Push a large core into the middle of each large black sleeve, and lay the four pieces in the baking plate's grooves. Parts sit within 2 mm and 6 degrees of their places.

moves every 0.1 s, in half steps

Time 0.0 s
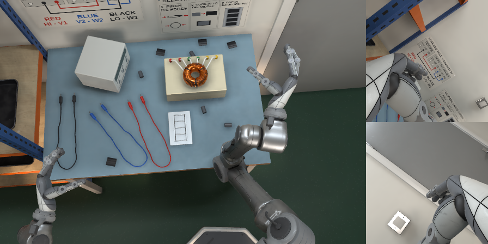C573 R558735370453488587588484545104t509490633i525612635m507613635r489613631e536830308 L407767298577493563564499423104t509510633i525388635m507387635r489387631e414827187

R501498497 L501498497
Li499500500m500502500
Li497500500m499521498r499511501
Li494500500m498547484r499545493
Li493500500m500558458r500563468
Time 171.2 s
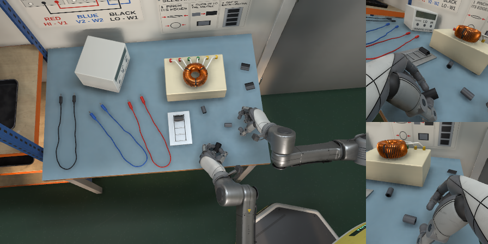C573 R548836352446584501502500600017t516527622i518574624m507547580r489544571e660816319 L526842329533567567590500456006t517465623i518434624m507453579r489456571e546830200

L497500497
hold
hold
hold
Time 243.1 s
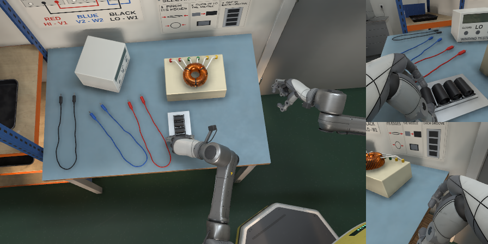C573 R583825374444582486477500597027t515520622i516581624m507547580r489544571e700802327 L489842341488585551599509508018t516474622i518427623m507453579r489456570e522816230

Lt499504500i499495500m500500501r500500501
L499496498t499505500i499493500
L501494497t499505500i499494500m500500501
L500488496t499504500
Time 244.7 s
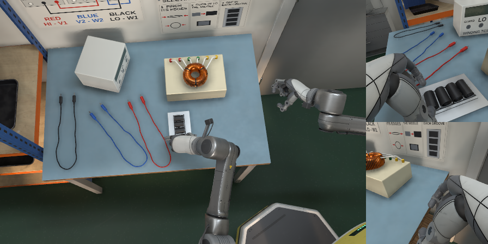C573 R583825374445582487477500597027t515520622i516581624m507547580r489544571e700802327 L490836340497591542600500509028t515480622i517419623m507453580r489456571e521812237

L498516542491500499500
L499524529494500500500
L498526512
L499520503
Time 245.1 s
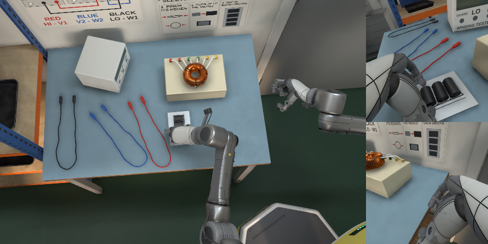C573 R583825374444582486477500597027t515520622i516581624m507547580r489544571e700802327 L490841348497593536600500509028t515480622i517419623m507453580r489456571e523809245

L500512496
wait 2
L499500498
hold
L502498499
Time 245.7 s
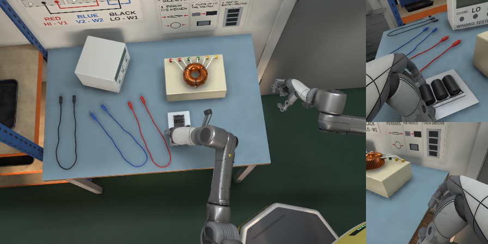C573 R583825374444582486477500597027t515520622i516581624m507547580r489544571e700802327 L490843348497593536600500509028t515480622i517419623m507453580r489456571e523809244

L504498498
L506498500i500499500
L508498499
L508498499
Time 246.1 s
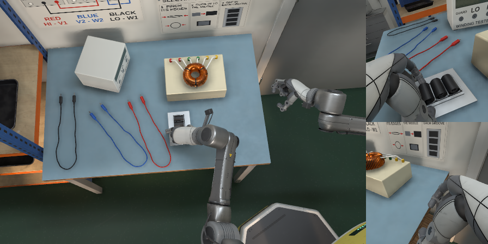C573 R583825374444582486477500597027t515520622i516581624m507547580r489544571e700802327 L491843348497593536600500509028t515480622i516418623m507453580r489456571e524810245

L506498498
L504500498i500501500
L504500498
hold
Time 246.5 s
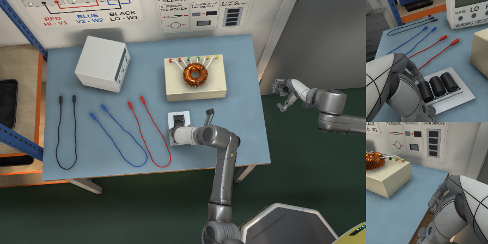C573 R583825374444582486477500597027t515520622i516581624m507547580r489544571e700802327 L492843349497593536600500509028t515480622i516418623m507453580r489456571e524810245

hold
hold
L503498497
L505498496
hold
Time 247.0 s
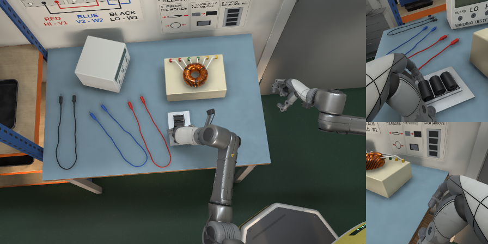C573 R583825374444582486477500597027t515520622i516581624m507547580r489544571e700802327 L493843348497593536600500509028t515480622i516418623m507453580r489456571e524810245

hold
Li500502500
hold
hold
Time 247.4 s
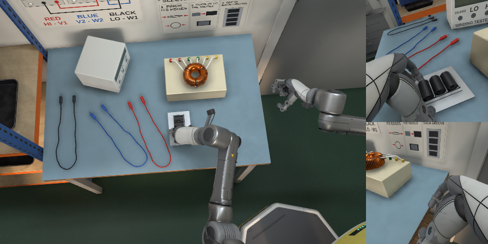C573 R583825374444582486477500597027t515520622i516581624m507547580r489544571e700802327 L493843348497593536600500509028t515480622i516419623m507453580r489456571e524810244

hold
hold
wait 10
Li500500501
Li500500501
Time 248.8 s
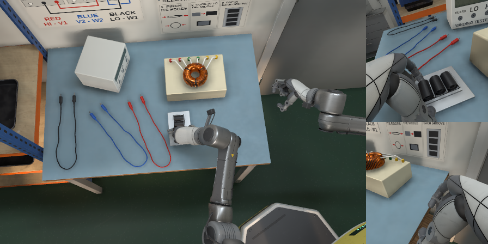C573 R583825374444582486477500597027t515520622i516581624m507547580r489544571e700802327 L493843348497593536600500509028t515480622i516419624m507453580r489456571e524810245

Li500501500
L497498497i500500499
L495498498
L495496498
